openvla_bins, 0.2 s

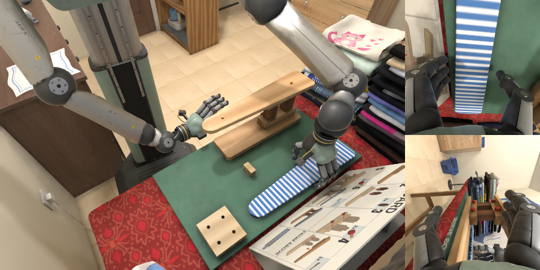R 66 -78 935, 83 -43 36, -2 -66 -75, 119, tips 0 -69 145, 23 67 147, 0 67 147, -23 67 147. L 330 103 771, 6 64 76, -55 -62 56, 92, tips 0 56 145, 23 -54 147, 0 -54 147, -23 -54 147. Camera 730, -6 -64 -76

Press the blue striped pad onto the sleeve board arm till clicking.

128 128 128 128 128 128 241 128 128 128 128 128 128 128 128 128 128 128 128 128 129 129 128 128 128 186 128 128 128 128 128 128 128 128 128 128 128 128
